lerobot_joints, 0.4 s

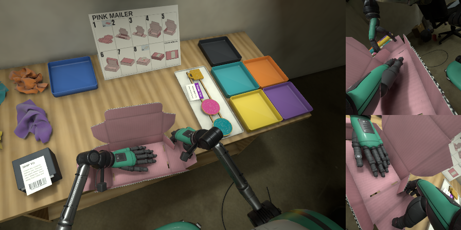R joints 14 19 -15 115 22 -88 2, 455 -150 842, -13 -5 -99, 92 37 -14, 78, tips 15 0 124, 21 93 125, 4 93 125, -13 94 122, -28 95 107. L joints 33 26 -37 81 80 -73 -68, 457 59 772, -5 -18 -98, 0 98 -18, 29, tips 55 -104 74, 27 -143 97, 4 -153 102, -18 -145 97, -40 -122 86. Torso joints 272. Base. Camera 182 103 1654, 45 -29 -84, -35 -93 13
{"right_j1.pos": 14.4, "right_j2.pos": 18.6, "right_j3.pos": -15.2, "right_j4.pos": 115.4, "right_j5.pos": 21.8, "right_j6.pos": -88.5, "right_j7.pos": 2.0, "right_grip.pos": 81, "right_thumb_x.pos": 14.9, "right_thumb_y.pos": 0.2, "right_thumb_z.pos": 124.3, "right_index_x.pos": 21.1, "right_index_y.pos": 93.2, "right_index_z.pos": 125.4, "right_middle_x.pos": 4.1, "right_middle_y.pos": 93.5, "right_middle_z.pos": 125.1, "right_ring_x.pos": -12.6, "right_ring_y.pos": 93.5, "right_ring_z.pos": 121.7, "right_little_x.pos": -28.1, "right_little_y.pos": 94.9, "right_little_z.pos": 107.1, "left_j1.pos": 32.9, "left_j2.pos": 25.7, "left_j3.pos": -36.5, "left_j4.pos": 81.1, "left_j5.pos": 80.0, "left_j6.pos": -73.0, "left_j7.pos": -68.2, "left_grip.pos": 31, "left_thumb_x.pos": 55.1, "left_thumb_y.pos": -103.8, "left_thumb_z.pos": 74.1, "left_index_x.pos": 27.0, "left_index_y.pos": -143.0, "left_index_z.pos": 96.9, "left_middle_x.pos": 4.3, "left_middle_y.pos": -153.5, "left_middle_z.pos": 101.7, "left_ring_x.pos": -17.7, "left_ring_y.pos": -145.0, "left_ring_z.pos": 97.2, "left_little_x.pos": -39.8, "left_little_y.pos": -122.4, "left_little_z.pos": 85.5, "t1.pos": 272.5, "forward.pos": 0.0, "left.pos": 0.0, "turn_left.pos": 0.0}

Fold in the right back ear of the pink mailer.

{"right_j1.pos": 14.7, "right_j2.pos": 18.5, "right_j3.pos": -15.3, "right_j4.pos": 115.0, "right_j5.pos": 22.0, "right_j6.pos": -88.5, "right_j7.pos": 1.8, "right_grip.pos": 81, "right_thumb_x.pos": 14.8, "right_thumb_y.pos": 0.8, "right_thumb_z.pos": 123.8, "right_index_x.pos": 20.7, "right_index_y.pos": 93.0, "right_index_z.pos": 125.4, "right_middle_x.pos": 4.1, "right_middle_y.pos": 93.6, "right_middle_z.pos": 125.2, "right_ring_x.pos": -12.6, "right_ring_y.pos": 93.6, "right_ring_z.pos": 121.7, "right_little_x.pos": -28.1, "right_little_y.pos": 95.0, "right_little_z.pos": 107.1, "left_j1.pos": 33.8, "left_j2.pos": 25.3, "left_j3.pos": -38.2, "left_j4.pos": 80.4, "left_j5.pos": 77.2, "left_j6.pos": -73.3, "left_j7.pos": -65.9, "left_grip.pos": 15, "left_thumb_x.pos": 54.8, "left_thumb_y.pos": -103.9, "left_thumb_z.pos": 74.3, "left_index_x.pos": 27.1, "left_index_y.pos": -143.2, "left_index_z.pos": 96.7, "left_middle_x.pos": 0.3, "left_middle_y.pos": -135.7, "left_middle_z.pos": 117.4, "left_ring_x.pos": -17.7, "left_ring_y.pos": -145.2, "left_ring_z.pos": 96.4, "left_little_x.pos": -39.8, "left_little_y.pos": -122.5, "left_little_z.pos": 85.4, "t1.pos": 272.1, "forward.pos": 0.0, "left.pos": 0.0, "turn_left.pos": 0.0}
